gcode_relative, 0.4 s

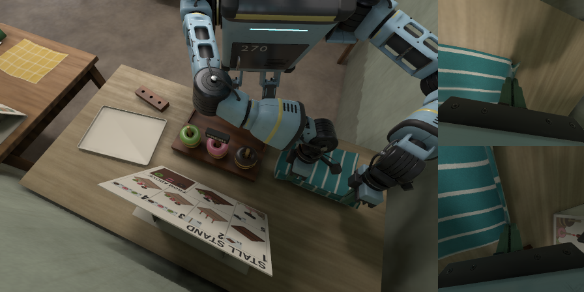R 531 83 856, 24 -9 -97, 89 -36 26, 2. L 602 260 856, 24 -10 -97, 90 -36 26, 2. Base. Camera 730 -159 1509, -42 -1 -91, -4 100 0

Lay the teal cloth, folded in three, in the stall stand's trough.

T1 G91 G1 X-27.8 Y11.9 Z2.2 A-2.5 B-6.8 C0.2 S3.1
T2 G91 G1 X-28.9 Y12.3 Z2.6 A-2.6 B-7.0 C-0.1 S3.1
